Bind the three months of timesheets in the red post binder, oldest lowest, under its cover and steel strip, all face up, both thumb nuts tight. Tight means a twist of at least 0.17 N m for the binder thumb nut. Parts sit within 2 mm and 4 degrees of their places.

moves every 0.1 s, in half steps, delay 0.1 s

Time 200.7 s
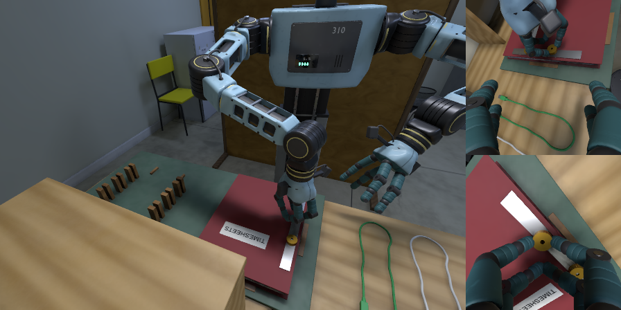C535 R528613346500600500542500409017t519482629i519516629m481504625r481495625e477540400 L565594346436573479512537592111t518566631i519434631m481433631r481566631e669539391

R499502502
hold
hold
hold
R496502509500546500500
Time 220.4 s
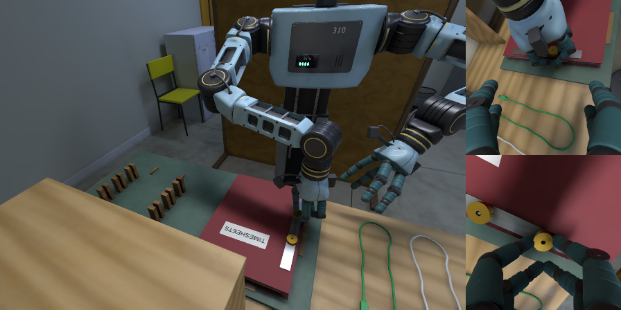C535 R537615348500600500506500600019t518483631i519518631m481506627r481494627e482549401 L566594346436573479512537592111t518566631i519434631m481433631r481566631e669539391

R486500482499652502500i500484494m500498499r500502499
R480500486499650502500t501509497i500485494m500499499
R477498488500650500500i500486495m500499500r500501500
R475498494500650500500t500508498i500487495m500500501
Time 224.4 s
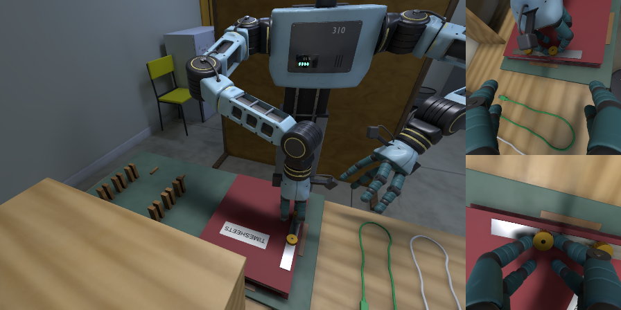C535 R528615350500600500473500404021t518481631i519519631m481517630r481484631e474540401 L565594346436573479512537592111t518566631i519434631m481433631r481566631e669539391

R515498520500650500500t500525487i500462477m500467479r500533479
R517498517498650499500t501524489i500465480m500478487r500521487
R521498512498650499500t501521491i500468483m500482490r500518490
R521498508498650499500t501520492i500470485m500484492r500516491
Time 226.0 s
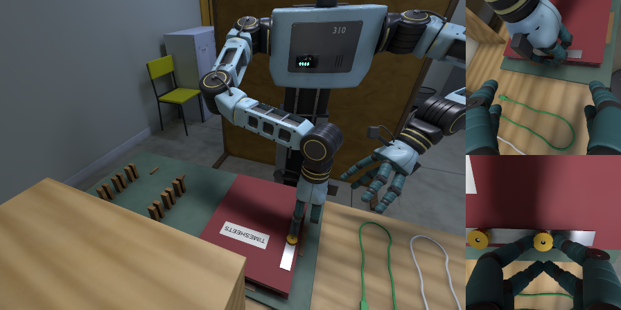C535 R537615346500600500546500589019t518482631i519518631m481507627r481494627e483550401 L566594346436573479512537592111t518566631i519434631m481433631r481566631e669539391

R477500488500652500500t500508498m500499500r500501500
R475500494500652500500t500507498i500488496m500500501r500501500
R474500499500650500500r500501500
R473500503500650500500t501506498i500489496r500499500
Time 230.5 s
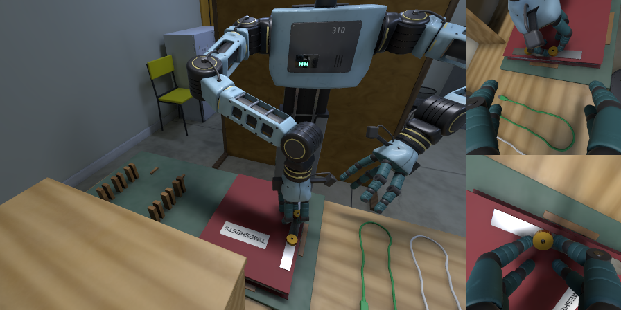C535 R527615349500600500492500400022t518481631i519519631m481519631r481481631e475540401 L565594346436573479512537592111t518566631i519434631m481433631r481566631e669539391

R514500522500650500500t500521490i500469484m500471485r500530485
R516500519500650500500t501525487i500464478m500467480r500533480
R518498516498650499500t501523489i500467481m500480487r500520487
R520498510498652499500t501522490i500467482m500482489r500518489
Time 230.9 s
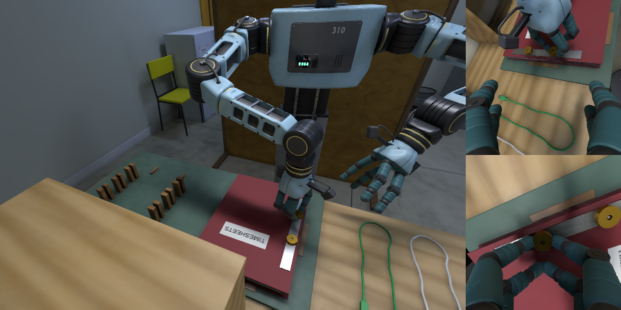C535 R529615352500600500422500437017t518483630i519517630m481505626r481495626e474542402 L565594346436573479512537592111t518566631i519434631m481433631r481566631e669539391

R522498504498652499500t500521491i500469483m500483491r500517491
R523498499500652500500i500469484m500484491r500516491
R521498495500652500500t500520492i500470485m500484492r500515492
R520498490500652500500t500519492i500472486m500485492r500514492
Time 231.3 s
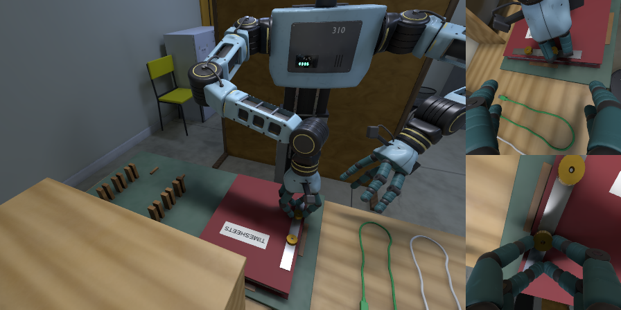C535 R533615353500600500401500516018t518483630i519517630m481506626r481495626e476545402 L566594346436573479512537592111t518566631i519434631m481433631r481566631e669539391

R515498486500650500500t500518493i500473487m500487493r500513493
R511498481498650499500t500517493i500474488m500488494r500511494
R507498480498650499500t500516494i500476489m500490495r500510495
R502498480498652499500t501515494i500476489r500509495
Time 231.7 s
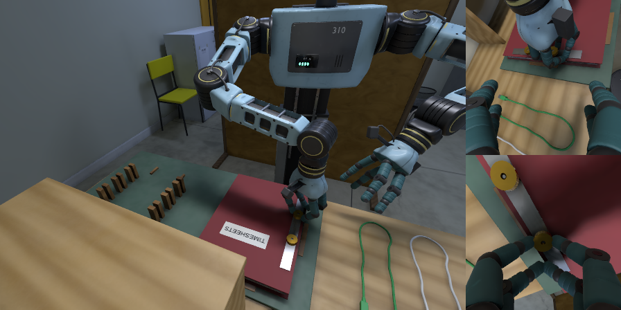C535 R536615351500600500446500584018t518483630i519517631m481506627r481495626e480548401 L566594346436573479512537592111t518566631i519434631m481433631r481566631e669539391

R498498479499652502500t501514495i500477490m500491496r500508496
R494500478499652502500i500478490m500492496
R488498479500652500500i500479491r500507497
R483498483500650500500t500513496m500493497
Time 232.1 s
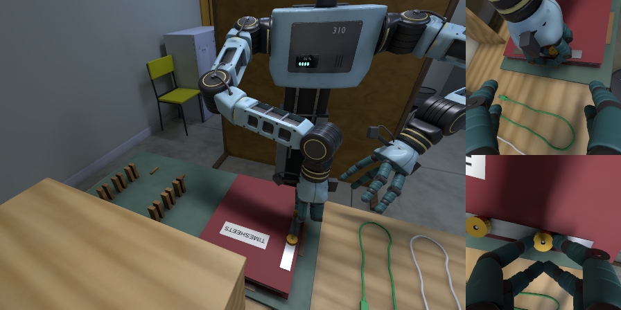C535 R537615347500600500527500596018t519483630i519517631m481506627r481494627e483550401 L566594346436573479512537592111t518566631i519434631m481433631r481566631e669539391

R479498485498650499500i500480492r500506497
R475498490499650502500t500512496m500494497
R474498496499652502500t500511496i500482493m500496498r500504498
R473500500500652500500t500509497i500484494m500498499r500502499
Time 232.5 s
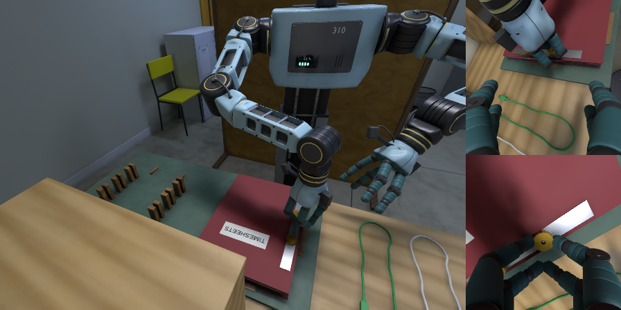C535 R535615344500600500589500545018t518483631i519518631m481506627r481494627e484552401 L566594346436573479512537592111t518566631i519434631m481433631r481566631e669539391

R472500505498650499500t500507498i500486495m500500499r500500501
R481500506500598500500t500504499i500493498m500499500r500501500
R498500503500508500500t500501500i500499500m500499500r500501500
R510498500500424500500t500498500i500502500m500501500r500499499
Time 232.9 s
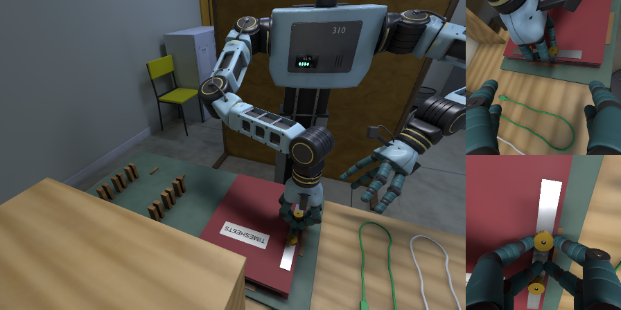C535 R531615344500600500595500468019t518483631i519518631m481507627r481493628e482555403 L566594346436573479512537592111t518566631i519434631m481433631r481566631e669539391

R519498501500374500500t500496500i500503500m500504500r500496500
R523498506500352500500t500495500i500504500m500505500r500495500
R522498511500346500500t500497500
R521498515500344500500i500501499m500507501r500493501
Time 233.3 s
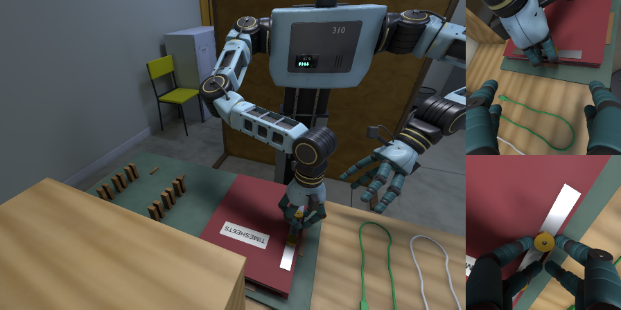C535 R533615344500600500598500520027t518479631i519522632m481510627r481490628e483553402 L566594346436573479512537592111t518566631i519434631m481433631r481566631e669539391

R518500520500344500500m500508502r500492502
R510500524499342502500i500497499m500507502r500492502
R504500525500342500500m500505502
R500500527500342500500
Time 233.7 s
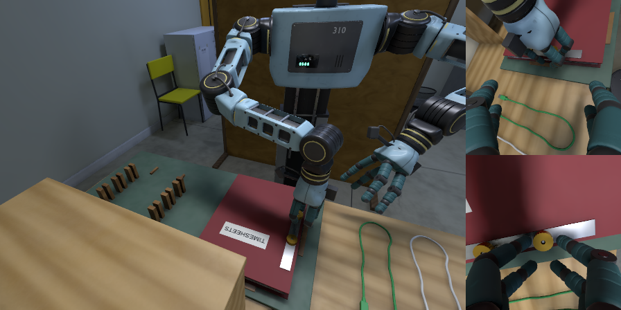C535 R536615346500600500548500588030t518478631i519524631m481518629r481483629e483550401 L566594346435573479512537592111t518566631i519434631m481433631r481566631e669539391

R499500526500344500500i500499500
R494498525500344500500
R488498523500344500500
R482498522500344500500m500501500r500499501
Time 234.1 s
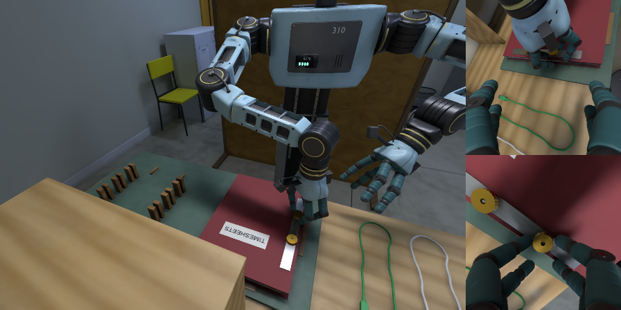C535 R536615350500600500464500593028t518478631i519522631m481520630r481480630e480548401 L566594346436573479512537592111t518566631i519434631m481433631r481566631e669539391

R477500518502344501500i500501500m500502500r500498501
R476500513502344501500m500502501
R475498507500344500500t500499500
R476498503500342500500
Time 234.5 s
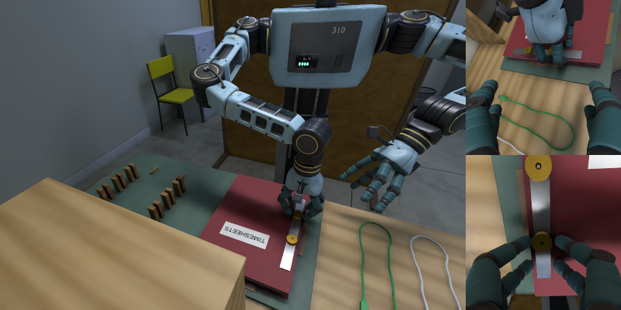C535 R533615353500600500405500532029t518478631i519523631m481521630r481479631e476545402 L565594346436573479512537592111t518566631i519434631m481433631r481566631e669539391

R475498497500342500500m500501500
R476500493500342500500
R479500488500344500500
R483498483500344500500
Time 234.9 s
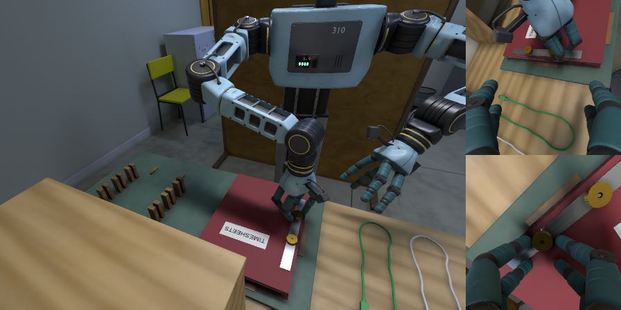C535 R530615352500600500415500448030t518477631i519523631m481523631r481478631e474542402 L565594346436573479512537592111t518566631i519434631m481433631r481566631e669539391

R488498479500344500500
R494498478500344500500
R499498477499342502500
R501498481499368502500r500499500
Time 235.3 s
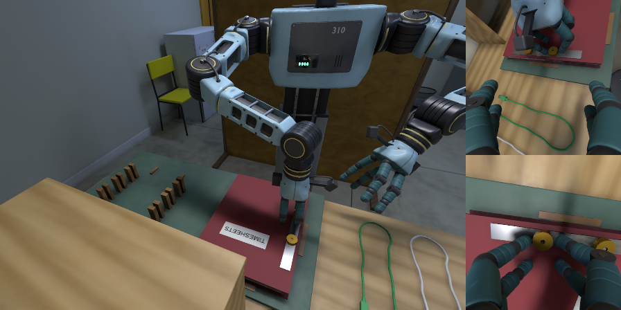C535 R528615349500600500485500401030t518477631i519523631m481523631r481478631e475541401 L565594346436573479512537592111t518566631i519434631m481433631r481566631e669539391

R501500488499416502500
R501500496500458500500
hold
R499498502500496500500
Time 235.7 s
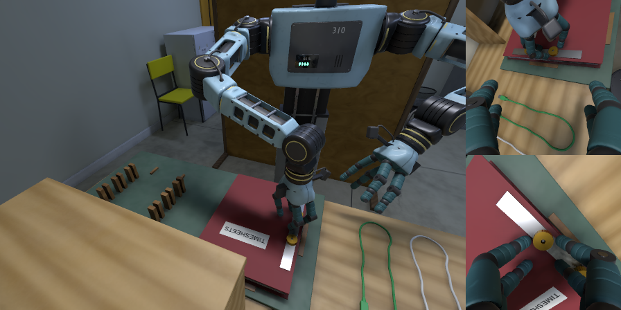C535 R528615346500600500541500409030t518477631i519523631m481523631r481477631e477540400 L566594346436573479512537592111t518566631i519434631m481433631r481566631e669539391

hold
R499498504500508500500t500504500i500495500m500496500r500504500
R497498510500546500500
R496500517500590500500t500504500m500496500r500504500
